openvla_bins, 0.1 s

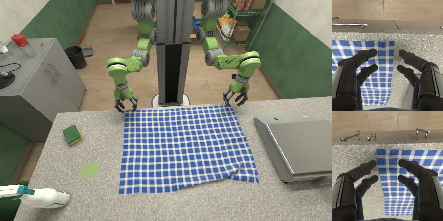R -214 -11 846, 1 70 72, 100 -6 5, 42, tips 18 -29 146, 18 29 147, -18 29 146, -18 -29 147. L 387 -49 876, 1 70 72, 100 -6 5, 42, tips 18 29 147, 18 -29 147, -18 -29 146, -18 29 146. Camera 741, 0 -58 -81

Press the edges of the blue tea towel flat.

129 129 123 127 120 121 74 128 130 128 128 124 127 128 126 128 128 132 127 128 129 123 129 137 137 74 128 126 127 128 132 127 128 132 128 128 126 127
